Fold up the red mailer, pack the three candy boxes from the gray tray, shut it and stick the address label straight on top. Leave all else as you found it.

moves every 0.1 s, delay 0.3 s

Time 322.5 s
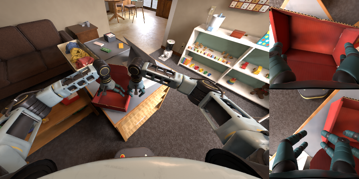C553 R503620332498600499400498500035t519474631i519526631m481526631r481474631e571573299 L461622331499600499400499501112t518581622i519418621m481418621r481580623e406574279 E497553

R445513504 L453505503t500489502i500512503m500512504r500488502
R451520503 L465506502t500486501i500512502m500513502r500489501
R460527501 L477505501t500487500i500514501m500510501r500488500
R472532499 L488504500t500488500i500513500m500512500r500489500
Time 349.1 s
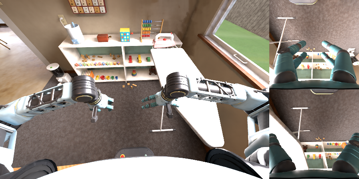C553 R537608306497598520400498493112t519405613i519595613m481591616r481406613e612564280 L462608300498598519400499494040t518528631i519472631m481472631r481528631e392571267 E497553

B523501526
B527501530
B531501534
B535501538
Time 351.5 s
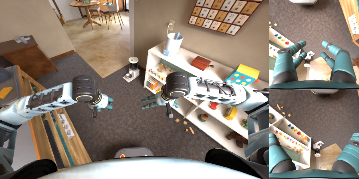C553 R536608306497598520400498493112t519405613i519595613m481591616r481406613e613564274 L462608300498598519400499494040t518528631i519472631m481472631r481528631e393571266 E497553

B561504567
B559503565
B557503563
B554503560
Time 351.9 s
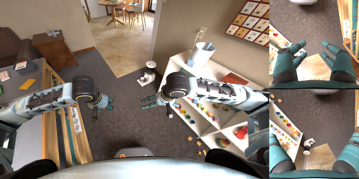C553 R536608306497598520400498493112t519405613i519595613m481591616r481406613e613564274 L462608300498598519400499494040t518528631i519472631m481472631r481528631e393571266 E497553

B551503557
B549502554
B546502551
B543502547
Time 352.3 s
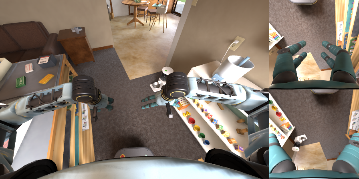C553 R536608306497598520400498493112t519405613i519595613m481591616r481406613e613564275 L462608300498598519400499494040t518528631i519472631m481472631r481528631e392571266 E497553

B539501543
B536501539
B532501535
B528501531
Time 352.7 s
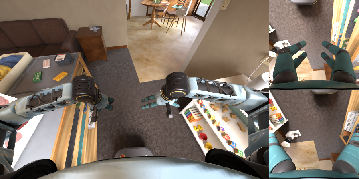C553 R536608306497598520400498493112t519405613i519595613m481591616r481406613e613564276 L462608300498598519400499494040t518528631i519472631m481472631r481528631e392571266 E497553

B523500526
B519500521
B515500517
B511500512
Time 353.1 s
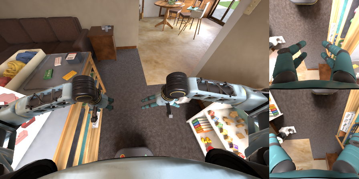C553 R536608306497598520400498493112t519405613i519595613m481591616r481406613e613564277 L462609300498598519400499494040t518528631i519472631m481472631r481528631e392571266 E497553

B507500507
hold
hold
hold
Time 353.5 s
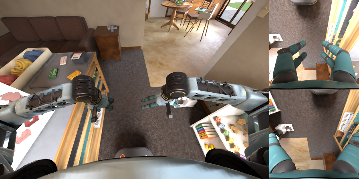C553 R537608306497598520400498493112t519405613i519595613m481591616r481406613e612564279 L462609300498598519400499494040t518528631i519472631m481472631r481528631e392571266 E497553

B501500501
B504497505
B510493513
B517489522
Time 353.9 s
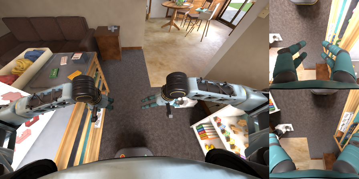C553 R536608306497598520400498493112t519405613i519595613m481591616r481406613e612564280 L462608300498598519400499494040t518528631i519472631m481472631r481528631e391571267 E497553

B523486530
B529482538
B536478546
B542475553
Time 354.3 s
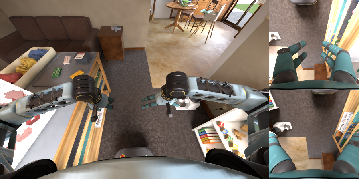C553 R537607307497598520400498493112t519405613i519595613m481591616r481406613e612564279 L462608301498598519400499494040t518528631i519472631m481472631r481528631e392571268 E497553

B546473559
B551471565
B555468571
B559466575
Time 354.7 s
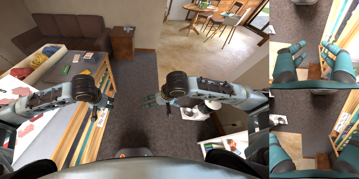C553 R536607307497598520400498493112t519405613i519595613m481591616r481406613e612564276 L462608301498598519400499494040t518528631i519472631m481472631r481528631e391571268 E497553

B561465578
B564464580
B565464582
B566463584
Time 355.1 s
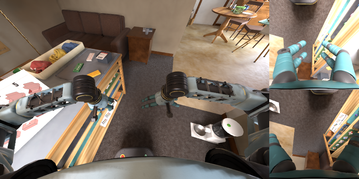C553 R536608307497598520400498493112t519405613i519595613m481591616r481406613e612564274 L462609301498598519400499494040t518528631i519472631m481472631r481528631e391571267 E497553

B566463584
B565464582
B563465580
B561465578
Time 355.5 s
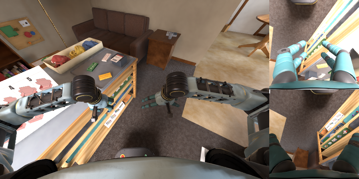C553 R536608306497598520400498493112t519405613i519595613m481591616r481406613e611564273 L462609300498598519400499494040t518528631i519472631m481472631r481528631e391571267 E497553

B558466574
B555469569
B550471564
B545473558
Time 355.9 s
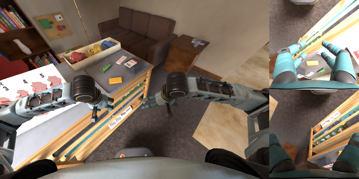C553 R536608306497598520400498493112t519405613i519595613m481591616r481406613e612564274 L462608300498598519400499494040t518528631i519472631m481472631r481528631e391571267 E497553

B540476552
B535479545
B529483537
B522486529
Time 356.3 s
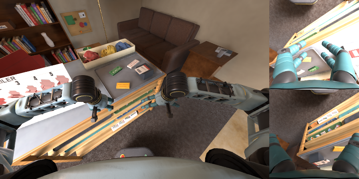C553 R536608306497598520400498493112t519405613i519595613m481591616r481406613e612564275 L462608300498598519400499494040t518528631i519472631m481472631r481528631e391571266 E497553

B515490520
B509494512
B505497507
B509493512
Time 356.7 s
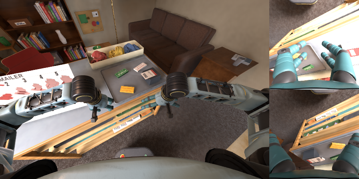C553 R536608306497598520400498493112t519405613i519595613m481591616r481406613e612564277 L462609300498598519400499494040t518528631i519472631m481472631r481528631e391571266 E497553

B519486526
B531478542
B540472555
B548467565
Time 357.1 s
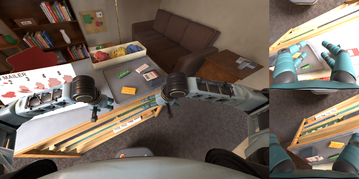C552 R537608307497598521400498493112t519405613i519595613m481591616r481406613e613564280 L462608301498598520400499494040t518528631i519472631m481472631r481528631e392571268 E497553

B552464571
B553464572
B551465569
B546469562
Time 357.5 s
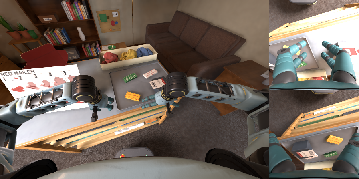C553 R536607307497598520400498493112t519405613i519595613m481591616r481406613e611564275 L462608301498598519400499494040t518528631i519472631m481472631r481528631e391571267 E497553

B538474552
B527481538
B515488522
hold
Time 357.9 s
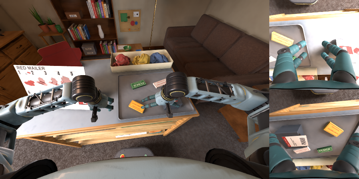C553 R536608306497598520400498493112t519405613i519595613m481591616r481406613e611564275 L461609300498598519400499494040t518528631i519472631m481472631r481528631e390571266 E497553

hold
hold
hold
hold
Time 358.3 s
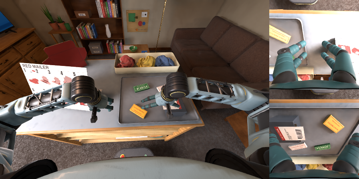C553 R536608305497598520400498493112t519405613i519595613m481591616r481406613e612564279 L462608299498598519400499494040t518528631i519472631m481472631r481528631e391571266 E497553

hold
hold
hold
hold
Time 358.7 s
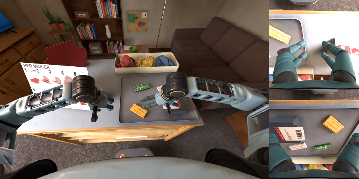C553 R536608306497598520400498493112t519405613i519595613m481591616r481406613e612564280 L462609300498598519400499494040t518528631i519472631m481472631r481528631e392571266 E497553

hold
hold
R493501501499503500500t500512508i500488508m500488507r500512508
R485502503498507501500t500514509i500486509m500487509r500513509
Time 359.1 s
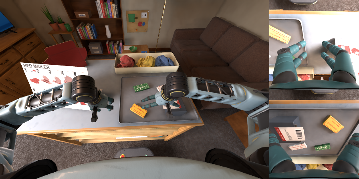C553 R536608306497598520400498493112t519405613i519595613m481591616r481406613e612564280 L462608300498598519400499494040t518528631i519472631m481472631r481528631e392571267 E497553

R475505505496512501500t500512508m500487508r500513508
R468508508495516501500t500511507i500489507m500491506r500512508
R465512508494518501500t500503502i500497502m500498501r500503502
R465515508494519502500t500513506i500482508m500484507r500518508
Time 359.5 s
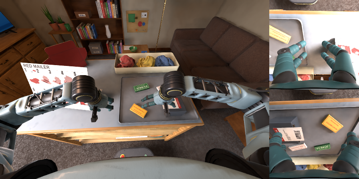C553 R534608307497598519400498498112t519417621i519584620m481581622r481416620e610565282 L462608300498598519400499494040t518528631i519472631m481472631r481528631e391571267 E497553

R468519506494519502500t500504502i500494503m500494503r500507503
R472522505494519502500t500511505i500484507m500483507r500517507
R475526503494519502500t500499500i500500501m500499500r500500501
R477529502495519502500t500496499i500505499m500507497r500494498
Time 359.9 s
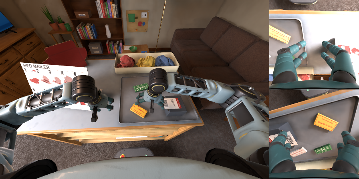C553 R523612310499599512402497518112t519428627i519573626m481571628r481428627e598569290 L462609300498598519400499494040t518528631i519472631m481472631r481528631e392571267 E497553

R480536500495518502500i500508497
R483541499496516502500
R487542498497512502500
R492537499498509502500
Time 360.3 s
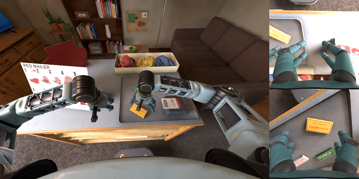C553 R514621311500600505408498540112t519428627i519571628m481569629r481430629e589574293 L462608300498598519400499494040t518528631i519472631m481472631r481528631e392571267 E497553

R496524499
hold
hold
hold
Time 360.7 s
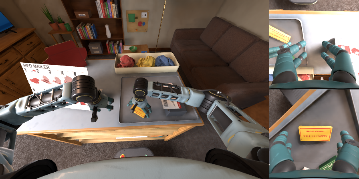C553 R510633311499600500415499552112t519426627i519574627m481574627r481426627e584581292 L462608300498598519400499494040t518528631i519472631m481472631r481528631e392571267 E497553

hold
R500505500
R500509501
R500512502
R501512502
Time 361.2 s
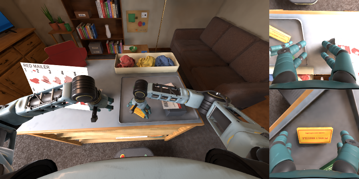C553 R509635311498600500415498553112t519426627i519574627m481574627r481426627e584582292 L462609300498598519400499494040t518528631i519472631m481472631r481528631e392571267 E497553

R500512503
R500512502
R500509501
hold
